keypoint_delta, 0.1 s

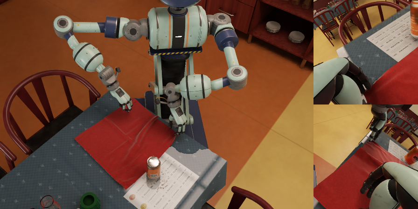R -159 1345 1082, -4 100 5, 76 6 -64, 28, tips 15 25 124, 24 68 125, 6 68 125, -10 40 66. L 101 1355 941, -18 98 -5, -66 -8 75, 28, tips 15 -25 125, 24 -68 125, 6 -68 125, -10 -41 66. Camera 1384, 1 78 63, 100 -1 0

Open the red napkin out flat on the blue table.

R500517507499500500499500501t500500500i500500500m500500500r500500500 L499507499504501498498500504t500500500i500500500m500500500r500500500
